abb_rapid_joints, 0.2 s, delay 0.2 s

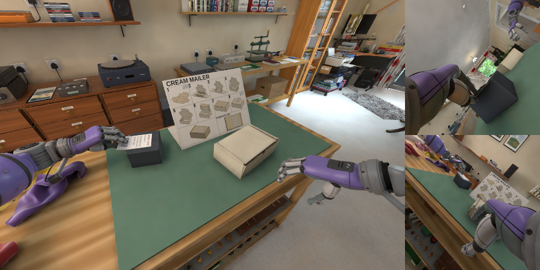R joints 44 97 -33 129 107 -23 -28, 412 -245 935, 16 18 -97, 65 72 24, 69, tips 15 5 124, 21 89 126, 4 89 125, -12 89 121. L joints 76 59 -58 61 -9 60 57, 604 294 929, 56 -58 -59, -13 64 -76, 3, tips 14 -38 125, 21 -58 127, 4 -54 126, -13 -52 122. Torso joints 400. Base. Head 0 38. Camera 182 0 1293, 79 0 -62, 0 -100 0
T_ROB_R: MoveAbsJ [44.2,97.4,-33.4,128.9,107.0,-23.3,-28.0], vmax, fine, tool0;
T_ROB_R: g_MoveTo 68.6;
T_ROB_R: Set_thumb [14.6,5.0,124.2];
T_ROB_R: Set_index [20.7,88.8,125.6];
T_ROB_R: Set_middle [4.1,88.5,125.2];
T_ROB_R: Set_ring [-12.4,89.1,121.5];
T_ROB_L: MoveAbsJ [76.2,58.7,-57.8,61.4,-8.5,60.3,57.4], vmax, fine, tool0;
T_ROB_L: g_MoveTo 3.2;
T_ROB_L: Set_thumb [14.3,-37.9,125.1];
T_ROB_L: Set_index [20.9,-58.1,126.6];
T_ROB_L: Set_middle [4.1,-54.0,125.6];
T_ROB_L: Set_ring [-12.9,-52.2,122.1];
Set_torso [400.3];
Set_base [0.0,0.0,0.0];
Set_head [0.1,38.0];

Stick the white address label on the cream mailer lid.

T_ROB_R: MoveAbsJ [44.2,97.4,-33.3,128.9,107.0,-23.3,-28.0], vmax, fine, tool0;
T_ROB_R: g_MoveTo 68.3;
T_ROB_R: Set_thumb [14.3,4.5,124.2];
T_ROB_R: Set_index [20.7,89.3,125.3];
T_ROB_R: Set_middle [4.3,88.2,125.2];
T_ROB_R: Set_ring [-12.1,89.3,121.4];
T_ROB_L: MoveAbsJ [76.3,58.9,-57.8,62.2,-8.6,59.7,57.8], vmax, fine, tool0;
T_ROB_L: g_MoveTo 0.0;
T_ROB_L: Set_thumb [18.4,-66.9,111.6];
T_ROB_L: Set_index [19.4,-35.2,117.7];
T_ROB_L: Set_middle [4.9,-45.7,121.1];
T_ROB_L: Set_ring [-12.4,-46.5,121.2];
Set_base [0.2,-0.1,0.0];
Set_head [-0.1,38.0];
